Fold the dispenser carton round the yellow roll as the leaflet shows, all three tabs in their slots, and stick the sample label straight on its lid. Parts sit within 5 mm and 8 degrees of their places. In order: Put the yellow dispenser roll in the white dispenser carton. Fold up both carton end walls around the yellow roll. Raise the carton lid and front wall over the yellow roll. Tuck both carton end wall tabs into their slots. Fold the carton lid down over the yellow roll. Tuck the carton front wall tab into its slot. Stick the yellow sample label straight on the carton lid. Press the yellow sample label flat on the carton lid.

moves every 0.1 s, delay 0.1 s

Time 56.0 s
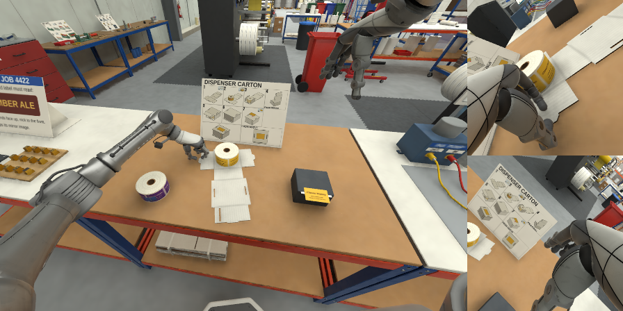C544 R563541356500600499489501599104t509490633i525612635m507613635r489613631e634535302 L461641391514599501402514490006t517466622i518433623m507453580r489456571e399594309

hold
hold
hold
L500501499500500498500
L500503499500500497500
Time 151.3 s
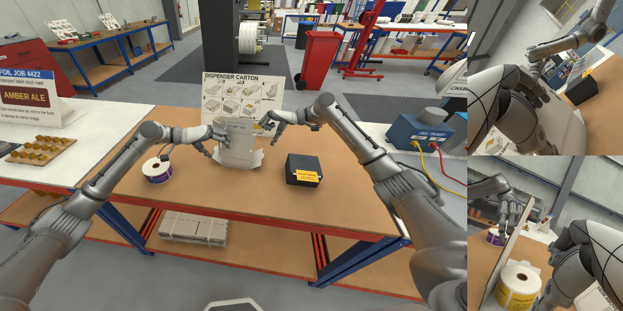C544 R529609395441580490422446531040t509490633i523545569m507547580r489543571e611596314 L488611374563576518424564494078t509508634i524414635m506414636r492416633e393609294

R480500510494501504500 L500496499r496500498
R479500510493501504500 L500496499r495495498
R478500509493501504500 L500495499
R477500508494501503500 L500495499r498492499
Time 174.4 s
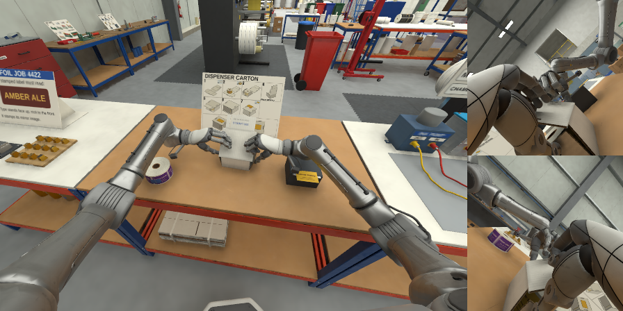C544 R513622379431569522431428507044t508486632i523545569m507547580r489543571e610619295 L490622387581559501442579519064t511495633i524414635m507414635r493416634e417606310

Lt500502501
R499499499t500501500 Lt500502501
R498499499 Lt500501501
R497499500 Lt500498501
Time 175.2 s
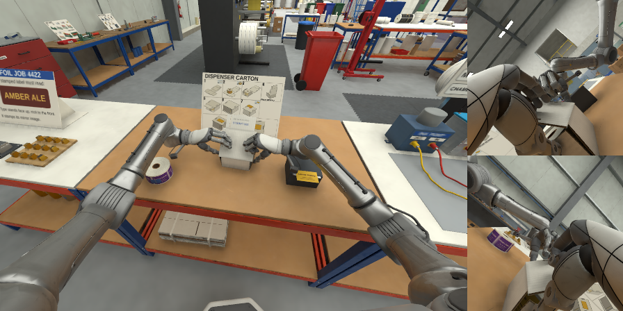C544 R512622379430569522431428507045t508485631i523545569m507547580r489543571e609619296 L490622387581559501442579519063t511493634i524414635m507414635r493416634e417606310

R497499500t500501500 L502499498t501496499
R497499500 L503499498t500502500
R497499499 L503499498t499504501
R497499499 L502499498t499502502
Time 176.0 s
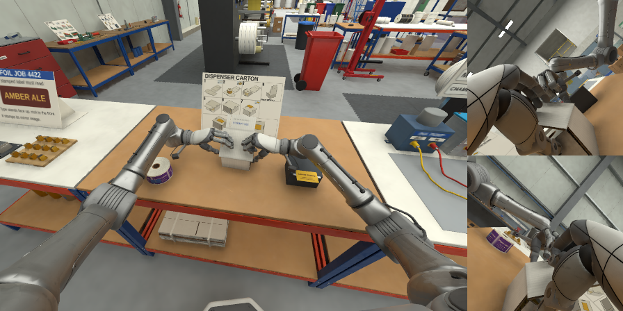C544 R510622380431569522431428507046t508484631i523545569m507547580r489543571e608619297 L492622386581559501442579519063t511493635i524414635m507414635r493416634e418606310

L503500498t499505499e501498503
Rt500501501 Lt499506498
L502499499t500501498
Rt500501500 L501499498t501495499
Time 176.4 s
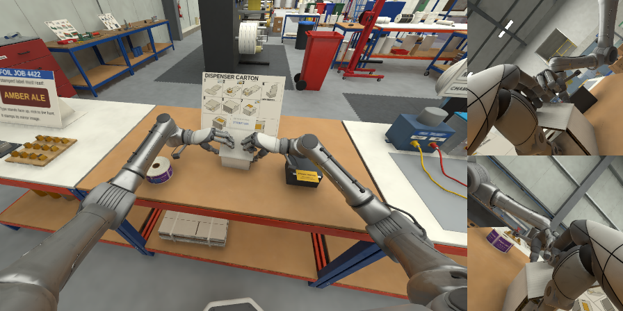C544 R510621380431569522431428507047t508483631i523545569m507547580r489543571e608618297 L493621386581559501442579519069t510499634i524414635m507414635r493416634e417606310

Lt502490499
Lt502489499
Rt500501501
Rt500501501 Lt501496500
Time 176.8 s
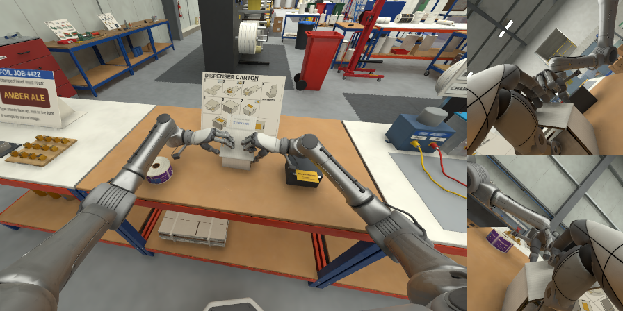C544 R510621380431569522431428507048t508482630i523545569m507547580r489543571e608618297 L493622386581559501442579519061t512492633i524414635m507414635r493416634e417606310

Lt500500502
Lt499502502
R499500499 L501499499500500501500t499504502
R498501499499500500500t500501500 L502500499500500502500t499506501
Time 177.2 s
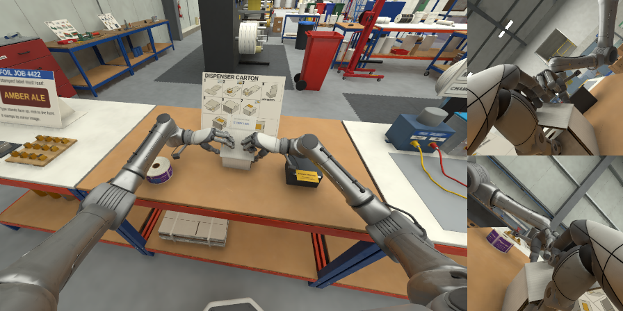C544 R510621380431569522431428507048t508482630i523545569m507547580r489543571e608618297 L493621386581559501442579519062t511493634i524414635m507414635r493416634e417606310

R498501500 L502500500499500503500t499506500
R499501500499500499500 L501500500499500503500
R499501500499500499500 L501500499499500503500t500499499
R499500500499500499500t500500501 L501499499499500503500t501497499
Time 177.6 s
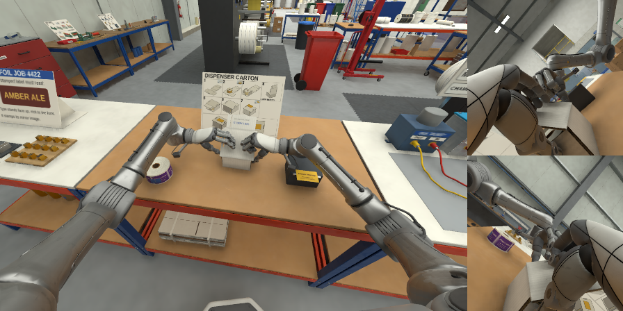C544 R510622380431570521430429508048t508482630i523545569m507547580r489543571e608618297 L494622386578562500439577519069t510500634i524414635m507414635r493416634e417605311

R499500499499500500500 L501499499499500504500
R499501499499500500500 L501499499499500504500
R499501499499500499500t500501501 L502499499499500504500
R498500499499500499500 L502499499498500503500
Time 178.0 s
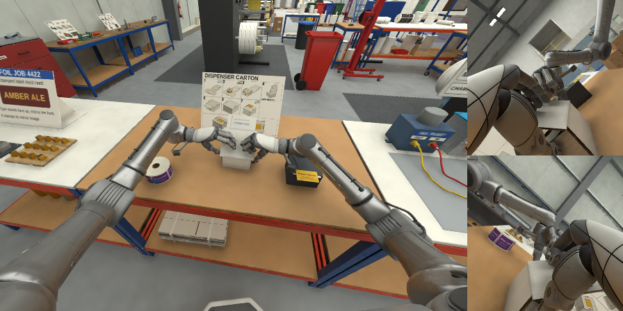C544 R509623380432571519429430509049t508481629i523545569m507547580r489543571e608618298 L494622386575567499434574517068t511498633i524414635m507414635r493416634e417604311

R499500499 L501499499499500502500
hold
R499500499t500501501 L500499498500500501500
hold
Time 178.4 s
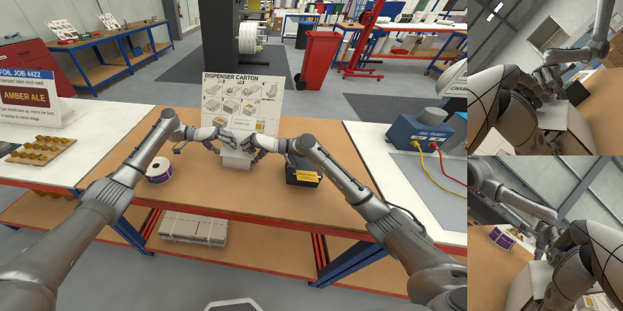C544 R509623380433572519429430510050t507480629i523545569m507547580r489543571e608617298 L494622387573569498432572516067t511498633i524414635m507414635r493416634e417603312

Rt500501500
hold
Rt500501500
hold
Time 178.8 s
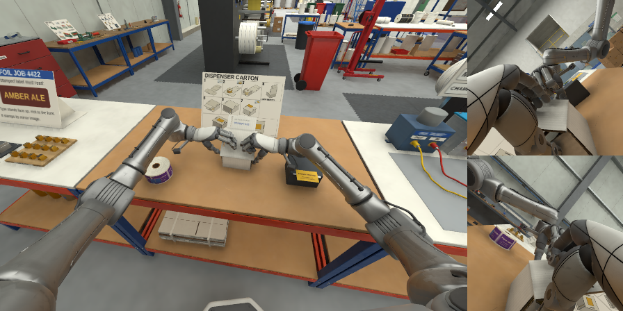C544 R509623380433571519429430510051t507479629i523545569m507547580r489543571e608617298 L494622386572569498432572516067t511498633i524414635m507414635r493416634e417603312

Rt500501501
Rt500501501
Rt500501501
hold
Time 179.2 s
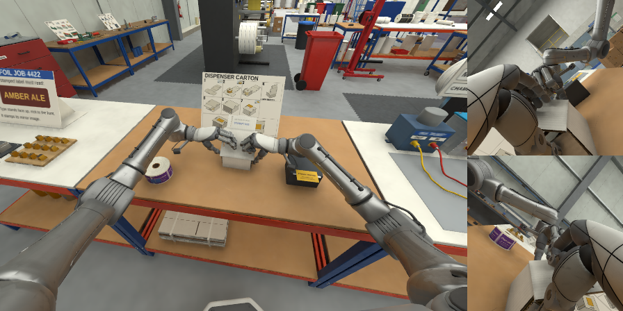C544 R509623380433571519429430510052t507478628i523545569m507547580r489543571e608617298 L494622386572569498432572516067t511498633i524414635m507414635r493416634e417603312

Rt500501500
hold
hold
hold
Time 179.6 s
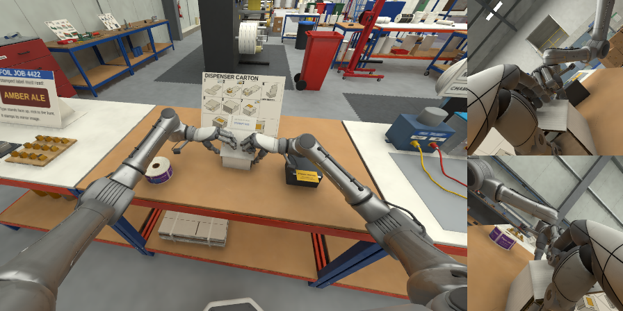C544 R509623380433571519429430510052t507478628i523545569m507547580r489543571e608617298 L494622386572569498432572516067t511498633i524414635m507414635r493416634e417603312

Rt500501501
hold
hold
hold
Rt500501501
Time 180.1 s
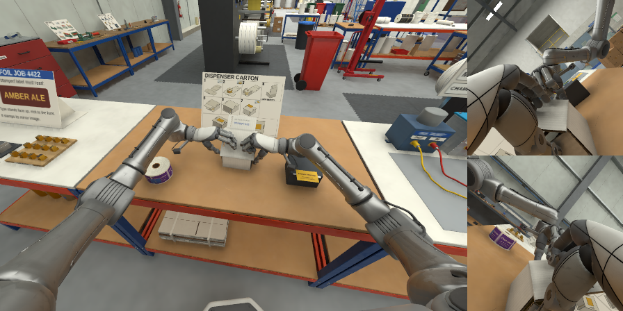C544 R509623380433571519429430510053t507477628i523545569m507547580r489543571e608617298 L494622386572569498432572516067t511498633i524414635m507414635r493416634e417603312

hold
hold
hold
hold
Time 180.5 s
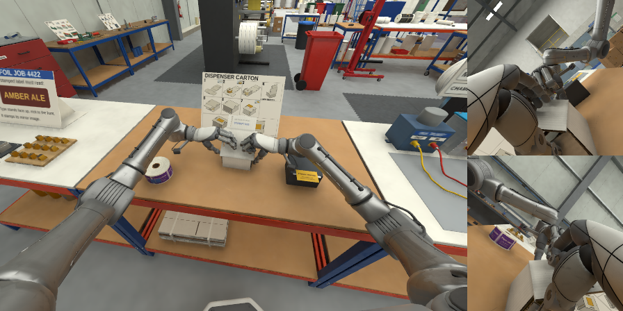C544 R509623380433571519429430510053t507477628i523545569m507547580r489543571e608617298 L494622386572569498432572516067t511498633i524414635m507414635r493416634e417603312

hold
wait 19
R502498498
R505498498501500501500
R506498497
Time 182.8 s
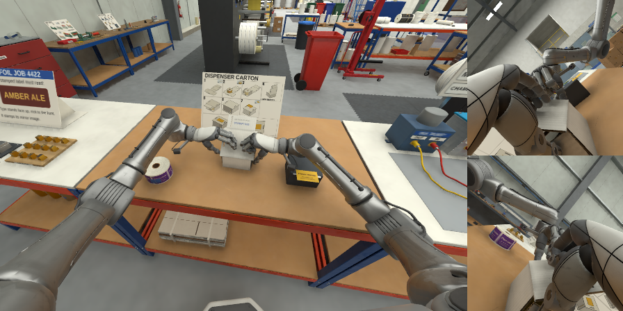C544 R510623380433571519429430510053t507477628i523545569m507547580r489543571e608617298 L494622386572569498432572516067t511498633i524414635m507414635r493416634e417603312

R505497497502500501500
R505498497502500501500
R506499497501500501500
R506499497501500501500
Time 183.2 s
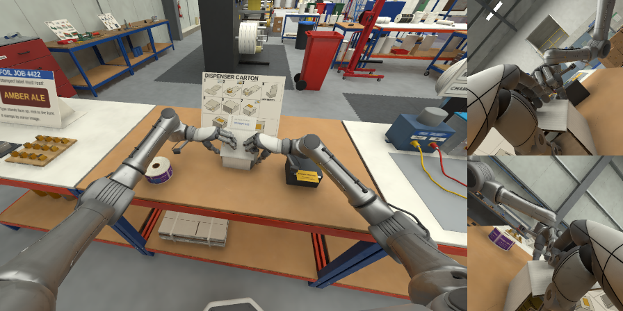C544 R512622379431570521430429509053t507477628i523545569m507547580r489543571e609618296 L494622386572569498432572516067t511498633i524414635m507414635r493416634e417603312

R505498497502500501500
R503498498
hold
hold
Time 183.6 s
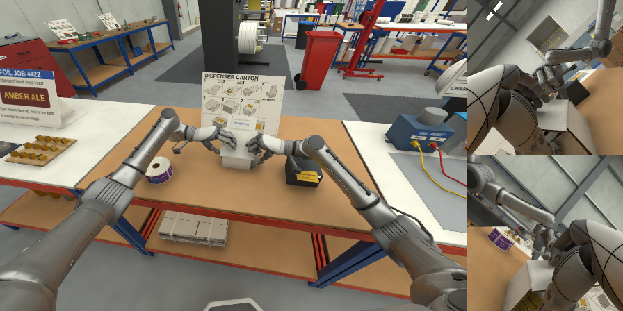C544 R515622379431569522431428507052t507478628i523545569m507547580r489543571e610619294 L494622386572569498432572516067t511498633i524414635m507414635r493416634e417603312

hold
Rt502513505
Rt502515505
Rt502514504
Rt501507501
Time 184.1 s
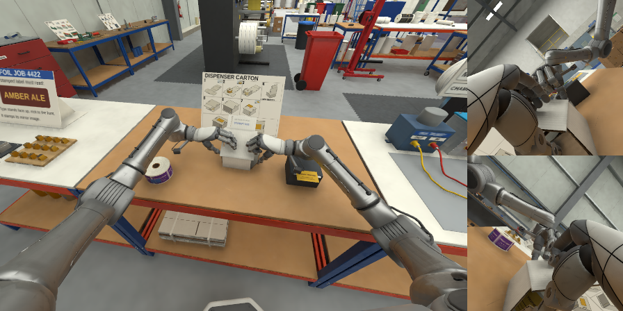C544 R515622379431569522431428507044t508486631i523545569m507547580r489543571e610619294 L494622386572569498432572516067t511498633i524414635m507414635r493416634e417603312

Rt501505500
Rt501503500
hold
hold
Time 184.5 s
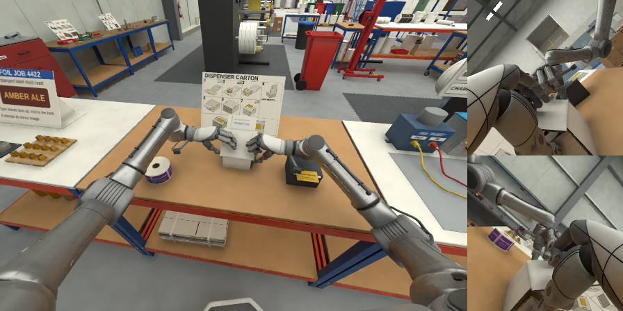C544 R515622379431569522431428507038t509492632i523545569m507547580r489543571e610619294 L494622386572569498432572516067t511498633i524414635m507414635r493416634e417603312

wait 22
L499499498501500498500
L498498498501500496500
L497498497501500496500
Rt500502500 L497498497502500496500
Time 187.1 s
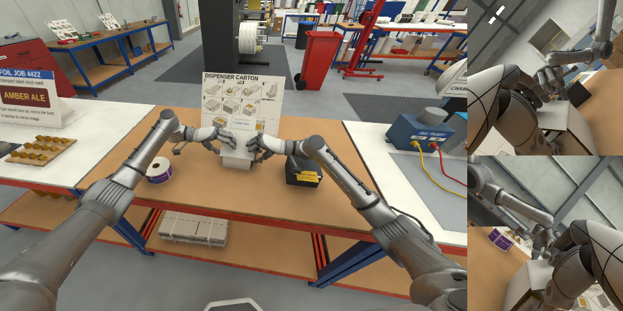C544 R515622379431569522431428507038t509492632i523545569m507547580r489543571e610619294 L494622386575567499435574517067t511498633i524414635m507414635r493416634e417603311

L498498498502500496500
L498497498501500496500
L498497498502500496500
L498498498502500496500
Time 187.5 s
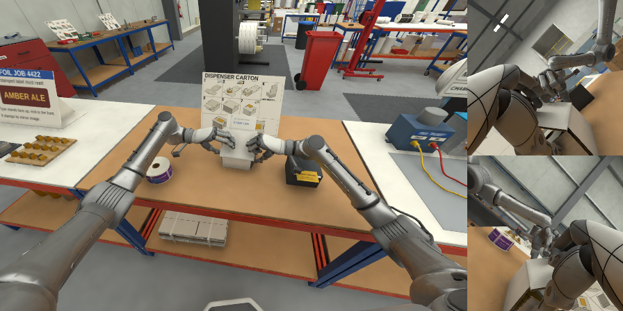C544 R515622379431569522431428507037t509493632i523545569m507547580r489543571e610619294 L493621386578562501439577519067t511498633i524414635m507414635r493416634e417605310

hold
hold
hold
R498498499
R497498499
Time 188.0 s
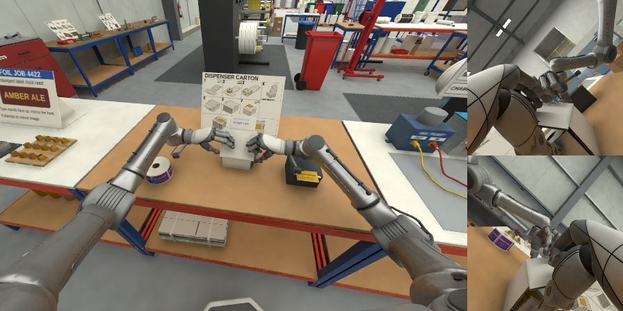C544 R515622379431569522431428507037t509493632i523545569m507547580r489543571e610619294 L493621386580560501441578520067t511498633i524414635m507414635r493416634e417606310

R497498499
R496498499e499497505
R496498499
R496498499
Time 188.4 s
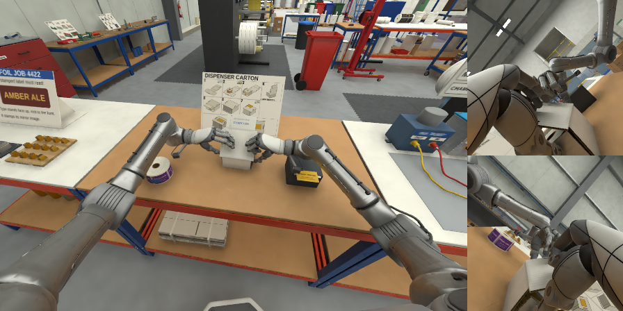C544 R514622379431569522431428507037t509493632i523545569m507547580r489543571e610618295 L493621386580560501441578520067t511498633i524414635m507414635r493416634e417606310

R496498499
R496498499
R496498500 L500498498
L501498498
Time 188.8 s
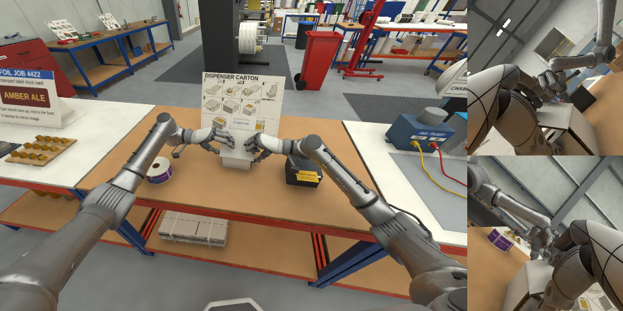C544 R512622379431569522431428507038t509492632i523545569m507547580r489543571e610618296 L493621386580560501441578520067t511498633i524414635m507414635r493416634e417606310

R497499499
hold
R498499499 L501499498
R498499499
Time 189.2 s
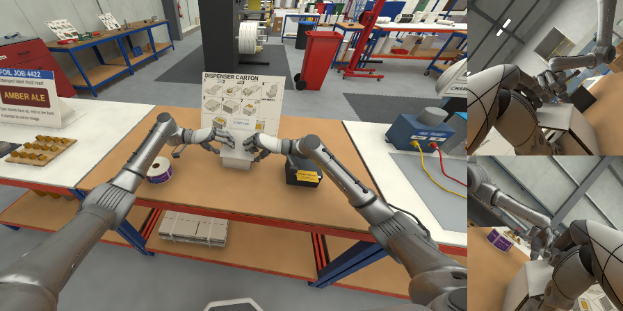C544 R511621379431569522431428507038t509492631i523545569m507547580r489543571e610618296 L493621386580560501441578520067t511498633i524414635m507414635r493416634e417606310

R497499499 L501499498
hold
R498499499
hold
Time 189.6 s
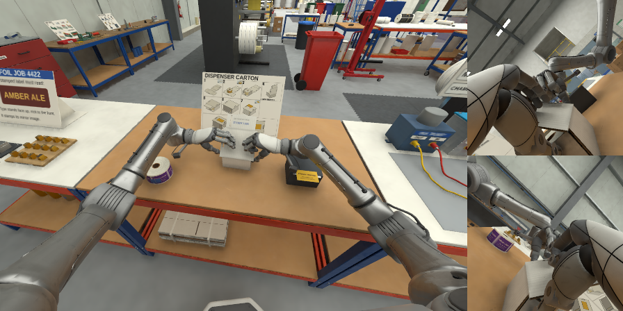C544 R511621379431569522431428507038t509492631i523545569m507547580r489543571e609618296 L494621386580560501441578520067t511498633i524414635m507414635r493416634e417606310

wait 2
R499499499 L501499499
hold
R498499499 L501499498
hold
R498499499
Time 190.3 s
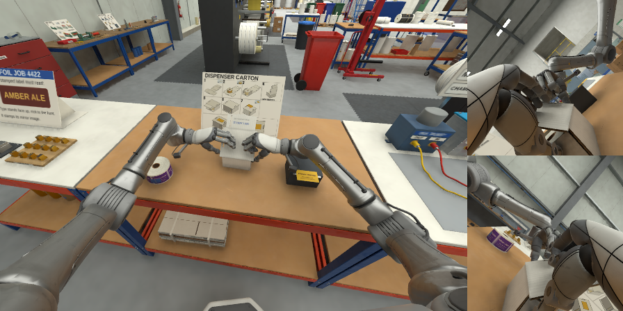C544 R511621380431569522431428507038t509492631i523545569m507547580r489543571e609618296 L494621386580560501441578520067t511498633i524414635m507414635r493416634e417606310

hold
hold
hold
L501500499499500501500
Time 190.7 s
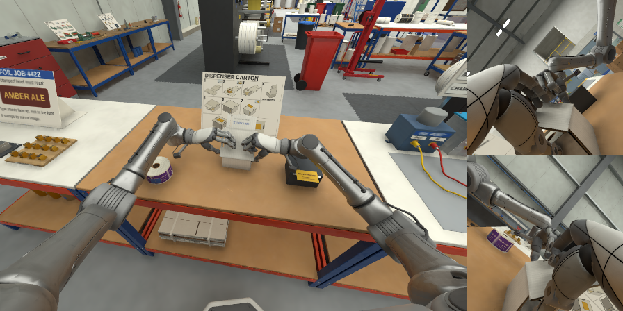C544 R510621380431569522431428507038t509492631i523545569m507547580r489543571e609618297 L494621386580560501441578520067t511498633i524414635m507414635r493416634e417606310

L502500499498500503500
L502500499498500504500
L502500499498500504500
L503501500498500504500
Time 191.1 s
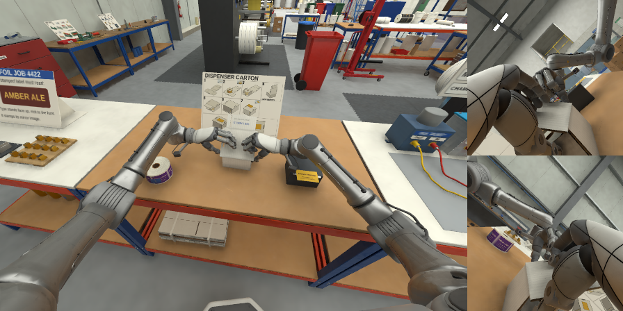C544 R510621380431569522431428507038t509492631i523545569m507547580r489543571e609618297 L494621386577564500437576518067t511498633i524414635m507414635r493416634e417605310

L503501500497500504500
L503501499497500504500
L503501499498500504500
L503501499498500504500
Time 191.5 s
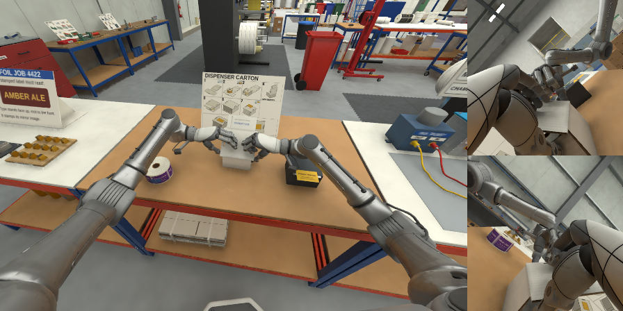C544 R510621380431569522431428507038t509492631i523545569m507547580r489543571e609618297 L495622386573568498433572516067t511497633i524414635m507414635r493416634e417603312

L503502500497500504500
L503502500497500504500
L503502499498500504500
L502502499498500504500
